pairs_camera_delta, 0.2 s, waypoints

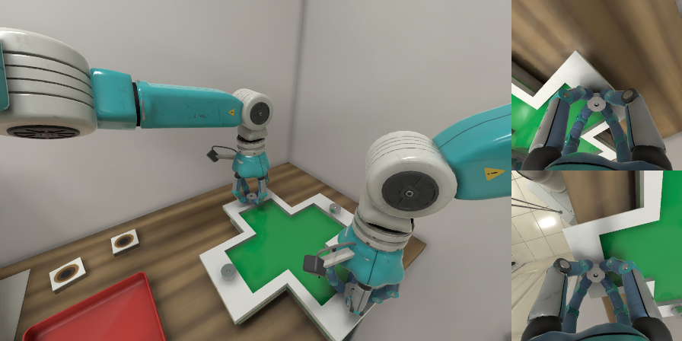R 148 183 327, 0 85 53, 41 -48 78, 19, tips 0 -17 122, 15 0 122, 0 16 122, -18 0 122. L -10 64 523, 0 85 52, -60 -41 68, 19, tips 0 16 122, 16 0 122, 0 -16 122, -16 0 122. Base. Head 22 31. Camera 397, 0 -85 -52

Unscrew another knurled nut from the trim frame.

R: position x=+2 y=+0 z=-2 rotation rx=-0.1 ry=-22.5 rz=-14.0 grip=-15 thumb thumb_x=+0 thumb_y=+11 thumb_z=-5 index index_x=-17 index_y=-1 index_z=-10 middle middle_x=+2 middle_y=-16 middle_z=-8 ring ring_x=+15 ring_y=-1 ring_z=-8 | L: position x=+1 y=-1 z=+1 rotation rx=+0.2 ry=-22.6 rz=-13.9 grip=-15 thumb thumb_x=+0 thumb_y=-10 thumb_z=-5 index index_x=-16 index_y=+0 index_z=-8 middle middle_x=+0 middle_y=+16 middle_z=-8 ring ring_x=+17 ring_y=+0 ring_z=-9 | base forward=+0 left=+0 turn_left=+0.0
